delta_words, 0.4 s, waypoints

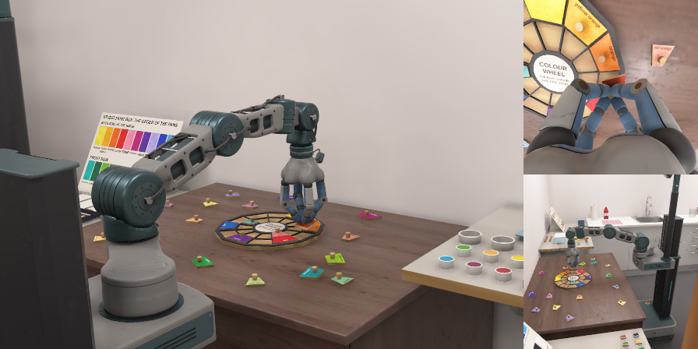R 81 592 1879, 0 100 0, 23 0 -97, 8, tips 0 -13 156, 13 0 156, 0 13 156, -13 0 156. Base. Camera 1508, -1 25 97, 100 5 0

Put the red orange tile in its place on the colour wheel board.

R left 10 down 8 away 7 cw 11 close 8t500506497i490500495m500490495r511500495 B500500500
